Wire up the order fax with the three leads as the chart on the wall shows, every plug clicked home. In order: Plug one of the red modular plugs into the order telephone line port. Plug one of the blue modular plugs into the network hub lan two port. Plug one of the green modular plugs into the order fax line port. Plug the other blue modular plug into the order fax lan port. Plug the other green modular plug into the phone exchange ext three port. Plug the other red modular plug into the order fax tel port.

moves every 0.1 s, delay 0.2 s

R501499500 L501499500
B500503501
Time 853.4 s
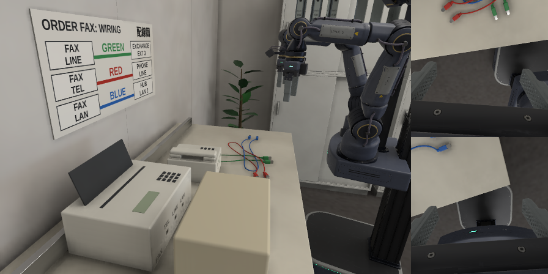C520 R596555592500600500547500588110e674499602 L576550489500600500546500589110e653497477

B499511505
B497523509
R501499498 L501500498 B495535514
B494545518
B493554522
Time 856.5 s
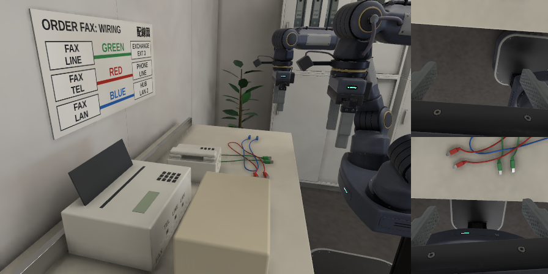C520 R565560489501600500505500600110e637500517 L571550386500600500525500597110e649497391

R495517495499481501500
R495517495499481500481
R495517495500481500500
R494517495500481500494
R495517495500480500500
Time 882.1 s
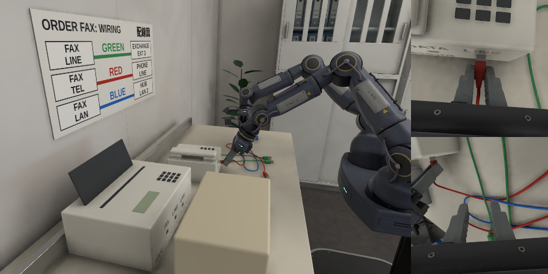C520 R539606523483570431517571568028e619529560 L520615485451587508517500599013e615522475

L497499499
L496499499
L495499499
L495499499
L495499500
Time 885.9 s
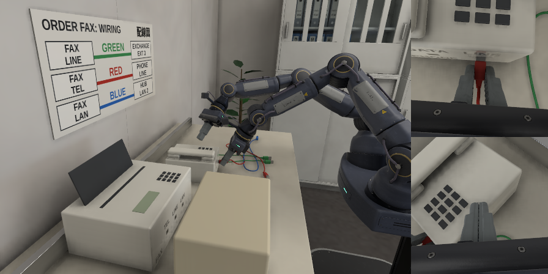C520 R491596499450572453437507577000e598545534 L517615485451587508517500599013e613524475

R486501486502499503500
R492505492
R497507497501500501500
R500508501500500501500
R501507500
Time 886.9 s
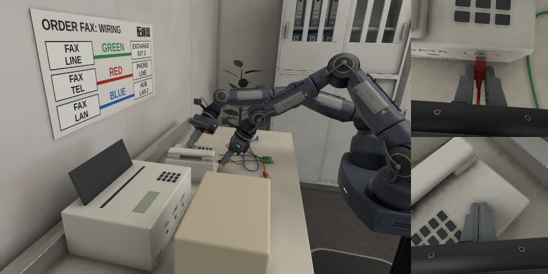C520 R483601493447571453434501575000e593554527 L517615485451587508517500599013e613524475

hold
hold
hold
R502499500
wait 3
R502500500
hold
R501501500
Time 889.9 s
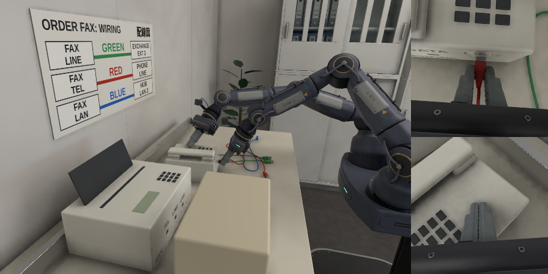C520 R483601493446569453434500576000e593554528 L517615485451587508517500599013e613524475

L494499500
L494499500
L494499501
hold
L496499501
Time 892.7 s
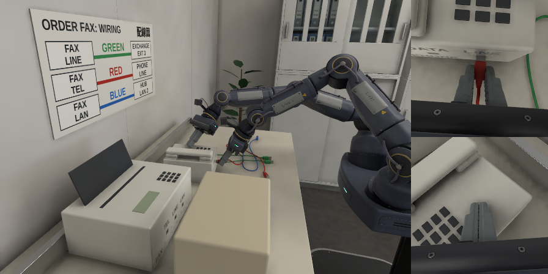C520 R483601493446569453434500575000e593554528 L516615485450586508517500599013e612524475

R502494499
R502490499
R502489499
R502492500
R502495500
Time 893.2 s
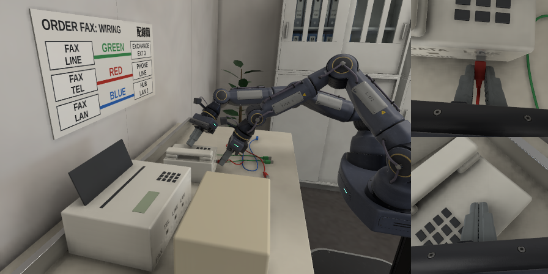C520 R484599493447571453434501575000e593554527 L516615485451587508517500599013e612524475

hold
R502499500
hold
hold
hold
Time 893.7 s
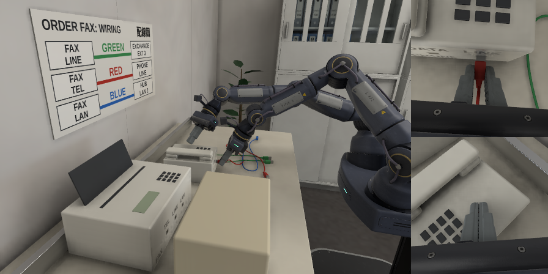C520 R484597493447571453434501575000e593553527 L516615485451587508517500599013e612524475

L502500499 B501500500
L504500498 B503500500
L507500498 B506500500
L510499497 B508500500
L512499497 B510500500
L514499496 B512500500
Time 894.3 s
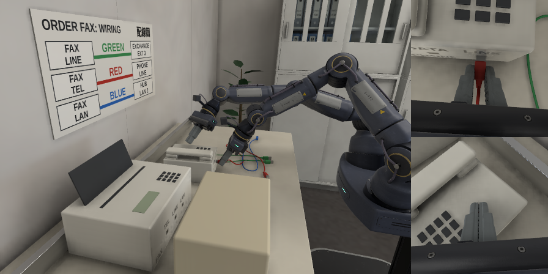C520 R482597493447571453434501575000e591553527 L516615485450586508516500599013e611523475

L515499496 B514500500
L516499496 B516500500
L517499496 B516500500
L517499496 B516500500
L517500496 B516500500
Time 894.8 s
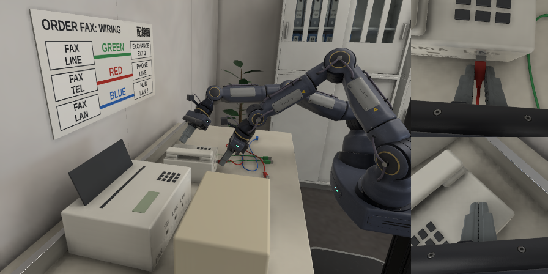C520 R475597495447571453434501575000e584553529 L516615485451587508516500599013e609519476

L518499496 B517500500
L517499496 B516500500
L515499496 B514500500
L513499497 B512500500
L512500497 B511500500
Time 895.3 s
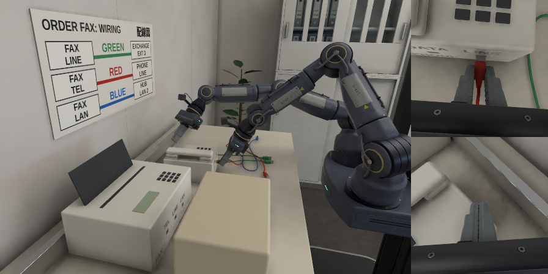C520 R467597497447571453434501575000e577553531 L516615485450587508516500599013e606515476

L511500498 B510500500
L508499498 B507500500
L505499499 B504500500
hold
hold
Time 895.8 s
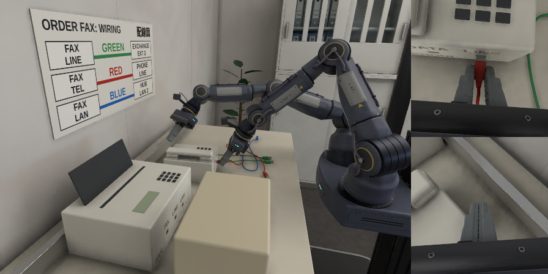C520 R463597498447571453434501575000e572553532 L516615485451587508516500599013e604513475

hold
hold
R501501499
R501502498
R500504497
R500506496
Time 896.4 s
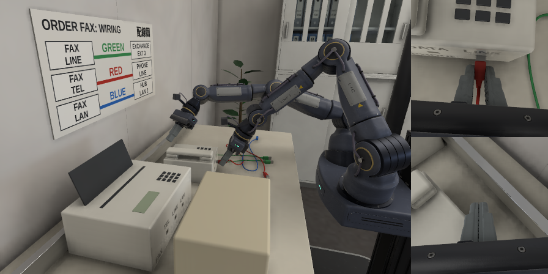C520 R463598498447571453434501575000e572553532 L516615485451587508516500599013e604513475

R499508495
R499510494
R498511493
R498510494
R500507495
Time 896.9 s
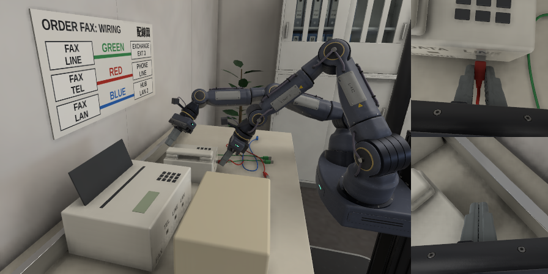C520 R461602495447571453434501575000e571558529 L516615485451587508516500599013e604513475

R503503497
R505499498
R505498498
R506499498
R507499498
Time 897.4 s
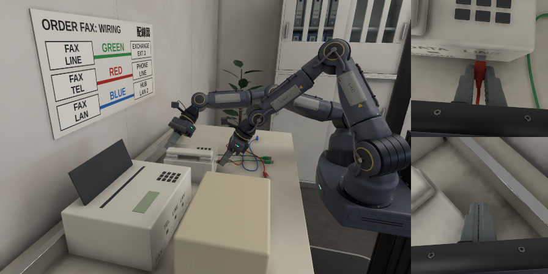C520 R462604494447571453434500575000e571557530 L516615485451587508516500599013e604513475

R507499498
R506499498
R506499498
hold
hold
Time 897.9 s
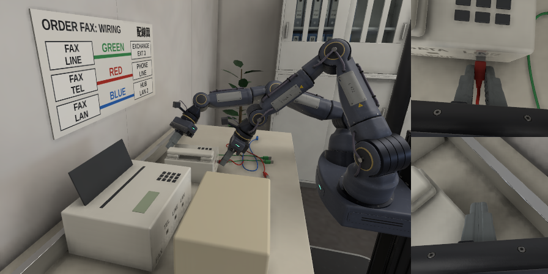C520 R463604494446570454435500576000e572554532 L517615485451587508516500599013e605513475

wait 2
L497499500
R505500497
R506500497 L496499500
R507499497 L496500500
L495500500
R508499496 L495500500
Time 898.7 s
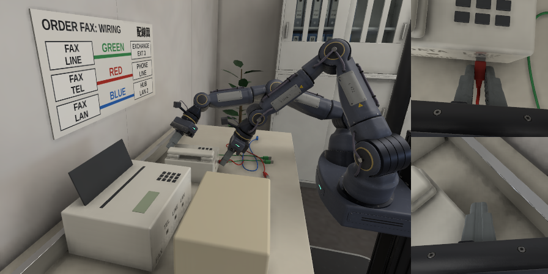C520 R463604494446570454435499576000e573553532 L517615485451587508516500599013e605513475

R508499496 L494500500
L495500500
R508501496 L494500500
R508501496
L493500500
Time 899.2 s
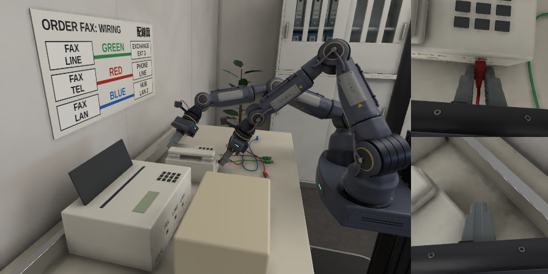C520 R464604494445570454435499576000e573551533 L516615485452587508517500599013e604513475

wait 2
R507501496
R506501496
R504500497 L494500500
R502499497 L495500500
R499498498 L497500500
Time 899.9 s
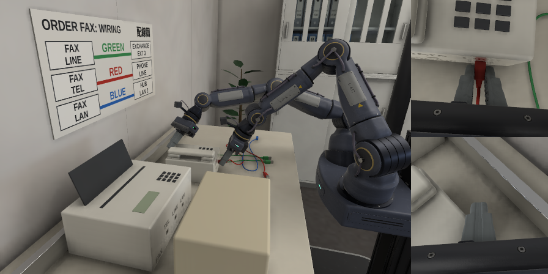C520 R464604494446570454435499576000e573552533 L516615485452587508517500599013e604513475

R496497499 L499500499
R493497500 L501500499
R493497501 L503500499
R498494500 L504500498
R502488500 L505500498
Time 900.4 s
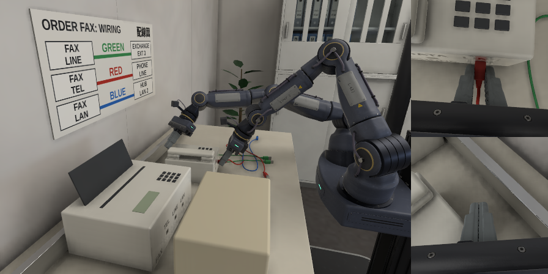C520 R460603494447571453434501575000e570561527 L516615485450586508516500599013e604513475

R503485500 L506500499
R503487500 L506500499
R502488500 L505500500
R502489500 L505500500
R502492499 L505500500
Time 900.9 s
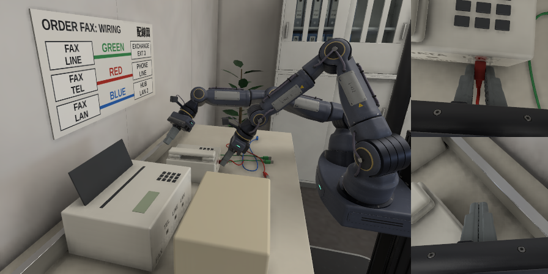C520 R461597494447571453434501575000e570560526 L517615485450586508516500599013e605512475

R502495499 L505500499
L504500499
hold
L503500499
hold
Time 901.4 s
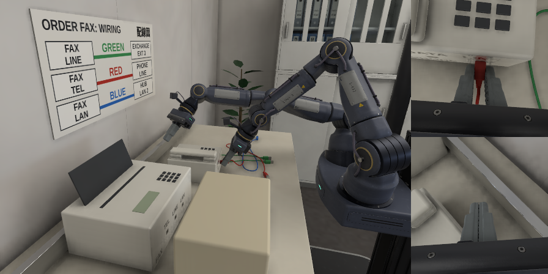C520 R460595494447571453434501575000e570561524 L518615485450586508516500599013e605512475

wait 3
R503499500
hold
hold
R503500500
hold
hold
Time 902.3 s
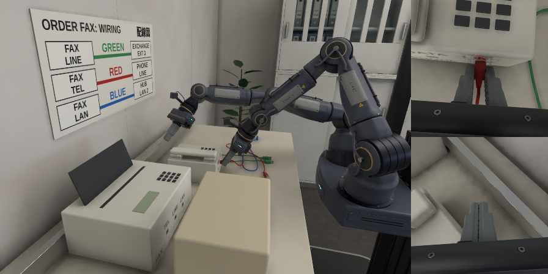C520 R461595494447571453434501575000e570559525 L518615485450586508516500599013e606512475

L501499500
L500499500500500500517
hold
L500499500500500500500
hold
hold
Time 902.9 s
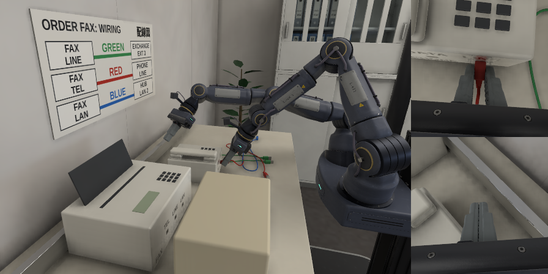C520 R461595494447571453434501575000e570559526 L518615485450586508516500599020e606512475

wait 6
L501499500
hold
hold
R505497503500501499500 L502497500
R509495507501503499506 L504495500
R516492516502505498500 L506490499
R523490523503507496507 L509486498
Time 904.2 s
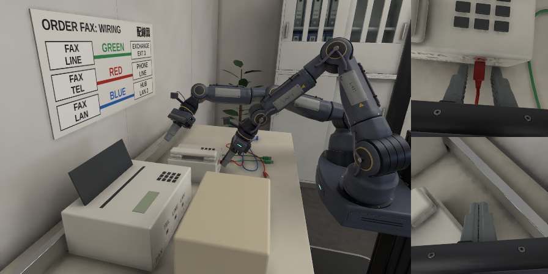C520 R462595495447571454435501576000e572554528 L519614485450586508516500599030e607511475

R528487529503510494500 L511481498
R531484532504511493509 L512479498
R534484534504512493500 L513478497
R534485534504511493500 L513479495501500499500
R535484534504511493500 L512479484504501497500
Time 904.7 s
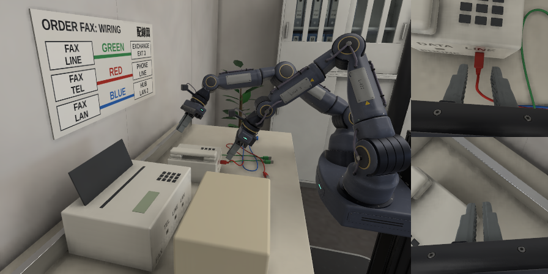C520 R475588510447579468450502586008e584531539 L524605484450586508516500599030e616508473

R534484533504512493503 L511479471508502495500
R531490527502514492500 L512479462510503493500e494473442
R529497522500516492500 L513479460511503492503
R528502519499517491500 L514478461511503492500
R527503518498517492503 L514477461511503493500
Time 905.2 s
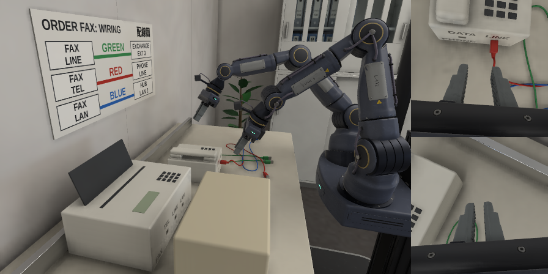C520 R492583526452586483472503596011e597516541 L530595470459589522519485597030e617496449

R526503519498518492500 L514475461511503493500
R526503519498518492500 L514475462510503492500
R527503519498518492500 L514475462510503492500e509501450
R527503519497518492503 L514476463510503493500e509504456
R527502520497518492500 L514476462511503492500e508504467
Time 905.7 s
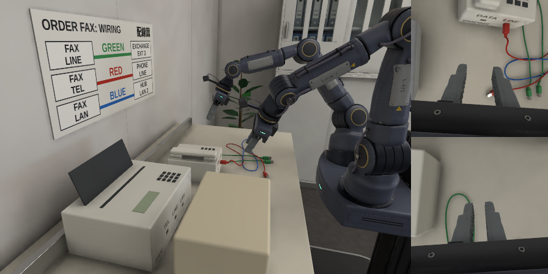C520 R505585535461592493504509600014e604510540 L537583450473587541521464591033e621493419

R527502519497518492500 L514476462511503492500
R527502519498518492500 L513477464510503493500
R528502519498518492503 L512480469508502494500
R528502518498517492500 L508486479505501496500
R528502518497518492500 L506491487503501498500
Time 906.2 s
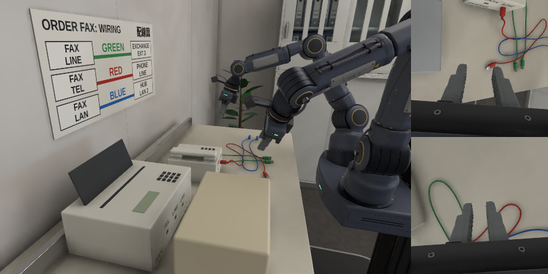C520 R518586545473596500537511592020e609506539 L543572432485581557520446582033e623494409

R527502518497518492500 L503495495502501499500
R527502519497518492503
R527502518498518493500 L501499500
R527502517498518493500
R528502517498517492500
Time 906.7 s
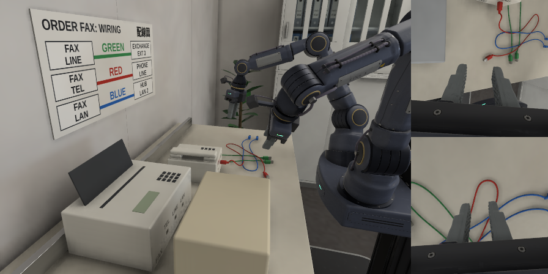C520 R532588555486599502565508575023e614504540 L544569428488579560519442579033e622494408

R527503517497517492503
R526504516497518493500
R523505515498519495500
R520509512499519497500
R517513511500520498500
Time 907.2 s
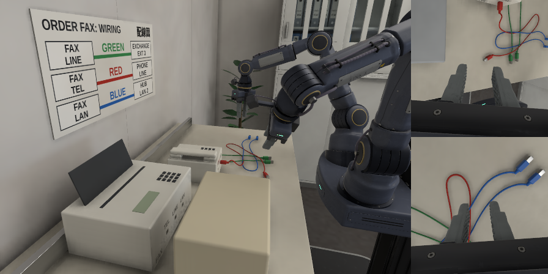C520 R545590563499600500586501551026e616503542 L544569428488579560519442579033e622494408

R515514510500519499500
R515514510500519500500
R516515509500520500500
R516515509500520500500
R516516509500520500500
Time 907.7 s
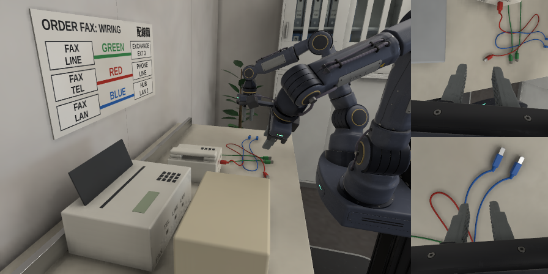C520 R553597568500600499598500518026e618503543 L544569428488579560519442579033e622494408

R516516509500519500500
R515515508500519500500
R515515509500520500500
R516515510501520500500
R516515511501519500500
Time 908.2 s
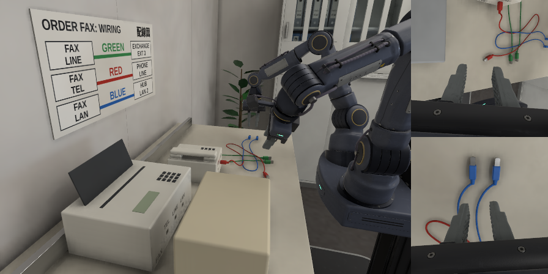C520 R560605573500600499598500482026e618503543 L544569428488579560519442579033e622494408

R514514508500517500500
R512513507500515500500
R509508504500511500500
R506504503500507500500
R503501501
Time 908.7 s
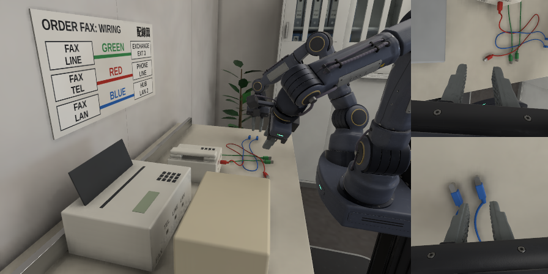C520 R567613577500600500589500455026e616503543 L544569428488579560519442579033e622494408

hold
hold
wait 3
R499499500
hold
hold
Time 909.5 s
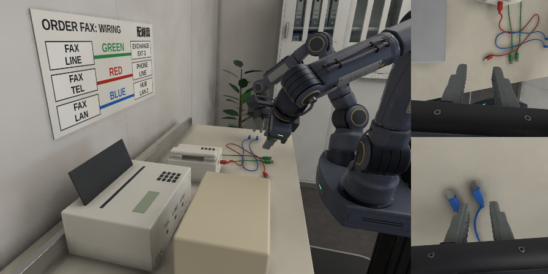C520 R567613577500600499588500453026e616503543 L544569428488579560519442579033e622494408

hold
R501501500500499501500
R501502500500497501500
R502505501500494500500
R502508502500490500500
R502511502500487500500
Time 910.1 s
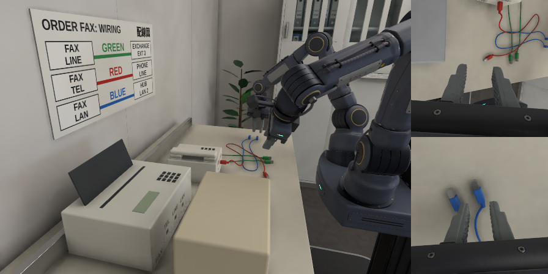C520 R567614577500600499590500456026e616504544 L544569428488579560519442579033e622494408

R502512502500486500500
R502512501500489500500
R502512501500493500500
R501510500
R500508499
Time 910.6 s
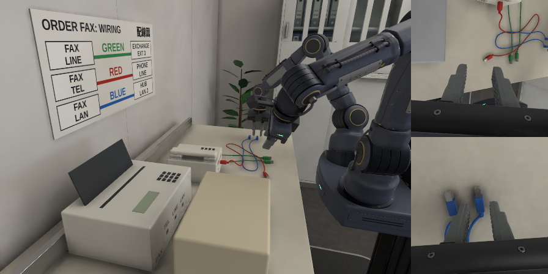C520 R568620578500600499597500475026e613506547 L544569428488579560519442579033e622494408

R500506499
R501503499
R501501500
hold
R501499500500500500493
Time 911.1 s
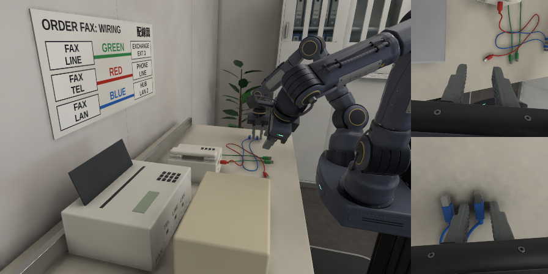C520 R568623578500600499597500476026e612507547 L544569428488579560519442579033e622494408

hold
hold
hold
R501500500500500501493
hold
R501499500500500500496
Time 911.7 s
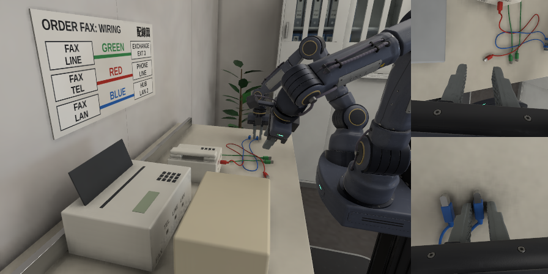C520 R568623578500600499597500476013e612507547 L544569428488579560519442579033e622494408

hold
R500499500500500500496
hold
R501500500
hold
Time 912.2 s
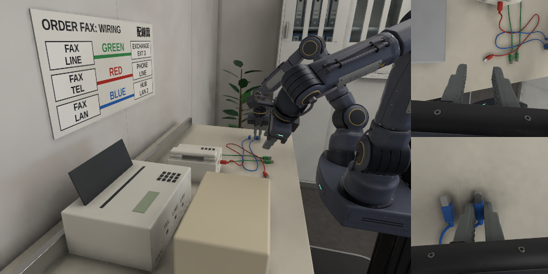C520 R568623578500600499597500476011e612507547 L544569428488579560519442579033e622494408

hold
R501497499
R501495499
R502492498
R504490496
R509489493500503500500
R516491490500507500500
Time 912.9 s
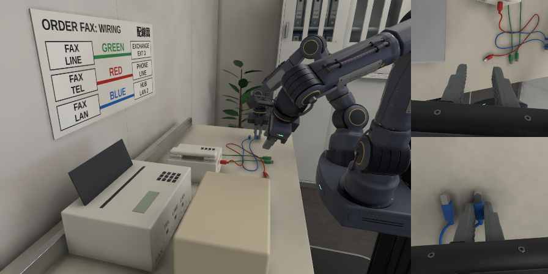C520 R568621577500600499597500476011e614506547 L544569428488579560519442579033e622494408

R523494487500511500500
R527498485500513500500
R529500484500514500500
R528500483500514499500
R529500482500515499500
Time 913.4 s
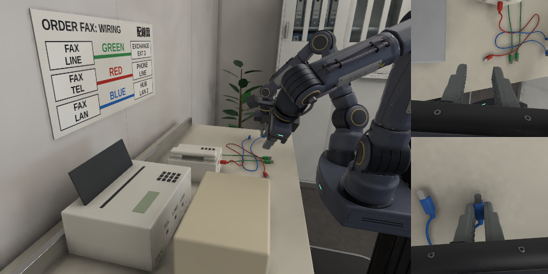C520 R578618571499600500592500461011e623500543 L544569428488579560519442579033e622494408

R529499482500515500500
R529499484500514500500
R528500486500513500500
R521505490500510500500
R513508494
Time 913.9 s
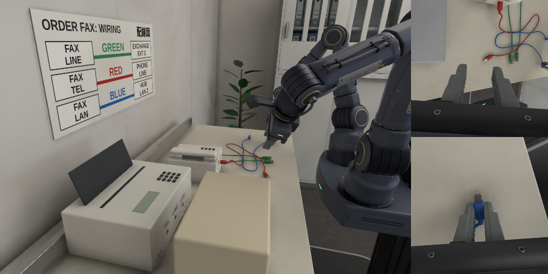C520 R592618563500600500579500439011e634496540 L544569428488579560519442579033e622494408

R507510498500502499500
R504509499
R503506499
R502503499500500501517
hold
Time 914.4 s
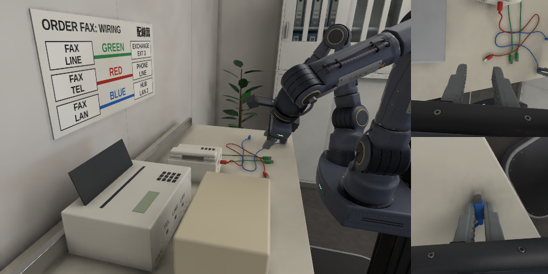C520 R597622560500600500574500433011e632497539 L544569428488579560519442579033e622494408

R501500500
hold
hold
hold
hold
